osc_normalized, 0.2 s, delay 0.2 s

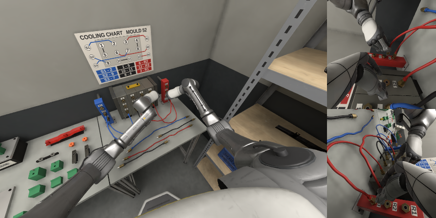R 763 -285 126, 64 7 -76, -10 100 0, 0, tips 18 40 122, 19 62 124, 7 49 68, -11 47 60. L 765 -144 158, 74 5 -67, -29 92 -25, 11, tips 17 -31 122, 18 -71 123, 7 -47 80, -11 -44 71. Base. Camera 133 -28 713, 65 -22 -73, -32 -95 0

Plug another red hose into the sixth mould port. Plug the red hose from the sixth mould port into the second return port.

[0.013, -0.027, 0.016, 0.002, 0.000, 0.042, 1.00, 0.000, 0.000, 0.000, 0.000, 0.000, 0.000, 0.000, 0.000, 0.000, 0.000, 0.000, 0.007, 0.000, 0.000, 0.000, 0.000, 0.000, 0.000, 0.79, 0.000, 0.000, 0.000, 0.000, 0.000, 0.000, 0.000, 0.000, 0.000, 0.000, 0.000, 0.000, 0.000, 0.000, 0.000]
